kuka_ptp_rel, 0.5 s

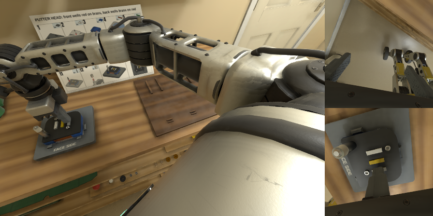R joints 84 7 -90 68 -95 87 -5, 500 8 62, 0 0 -100, 92 -39 -1, 0. L joints 105 83 -81 124 -74 109 -140, 310 342 224, 0 0 -100, -7 -100 0, 110. Torso joints 412. Base. Head -44 51. Camera 95 -53 429, 46 -43 -78, -69 -72 0

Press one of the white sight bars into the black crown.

R: PTP_REL {A1 5.28, A2 5.40, A3 3.39, A4 11.21, A5 3.94, A6 5.76, A7 5.72}
R: GRIP(48.5)
